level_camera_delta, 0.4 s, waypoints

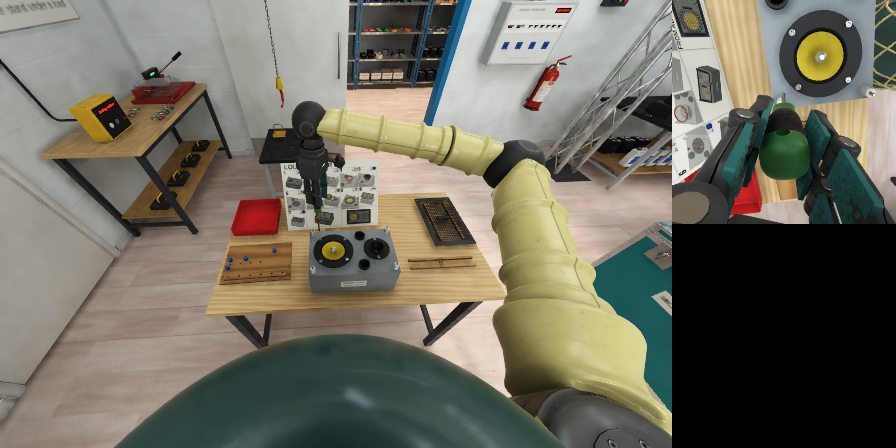R -60 464 536, 0 100 0, -36 0 -93, 30. Base. Head -5 48. Camera 797, 0 74 67, 100 0 0

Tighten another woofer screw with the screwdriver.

R502501494500499500470 B500500500 E500500
